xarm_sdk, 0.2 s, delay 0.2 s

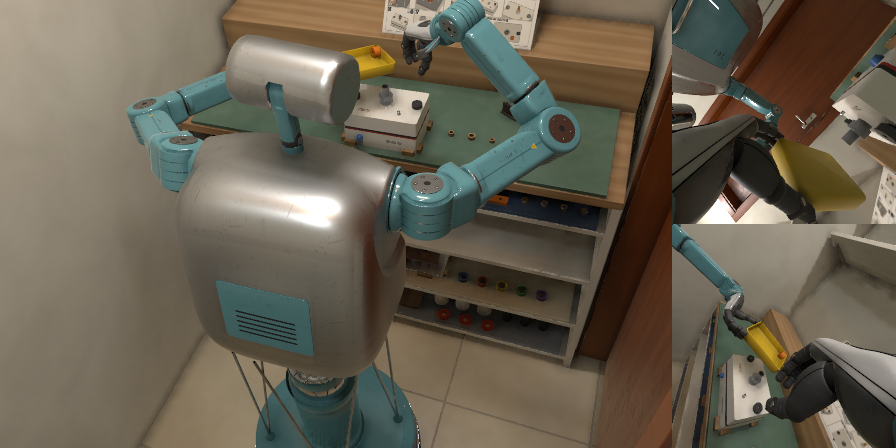R 525 -111 1123, 12 13 -98, 67 72 17, 26, tips 15 26 125, 21 67 125, 4 67 125. L 570 107 1045, 66 -74 12, 74 67 1, 96, tips 13 7 124, 21 -104 124, 4 -104 127. Base. Camera -668 -422 1984, 60 29 -74, 32 -94 -10
right.set_servo_cartesian([524.6, -111.3, 1123.2, 169.9, -0.2, 137.3])
right.set_gripper_position(229)
right.move_thumb(15.4, 26.1, 124.7)
right.move_index(21.1, 66.7, 125.0)
right.move_middle(4.0, 67.2, 125.3)
left.set_servo_cartesian([569.8, 106.9, 1044.8, 3.2, 83.0, -44.9])
left.set_gripper_position(849)
left.move_thumb(13.3, 7.2, 124.2)
left.move_index(21.3, -103.8, 123.6)
left.move_middle(4.3, -103.5, 126.6)
base.move(0.0, 0.0, 0.0)

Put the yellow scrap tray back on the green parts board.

right.set_servo_cartesian([523.7, -110.9, 1123.3, 169.9, -0.1, 137.4])
right.set_gripper_position(228)
right.move_thumb(15.7, 25.7, 124.3)
right.move_index(21.1, 66.8, 125.0)
right.move_middle(4.0, 67.3, 125.3)
left.set_servo_cartesian([569.1, 106.9, 1045.3, 3.3, 82.8, -44.8])
left.set_gripper_position(717)
left.move_thumb(13.2, -14.8, 127.2)
left.move_index(21.9, -93.4, 126.2)
left.move_middle(4.2, -89.0, 127.3)
base.move(82.2, -3.0, 0.2)
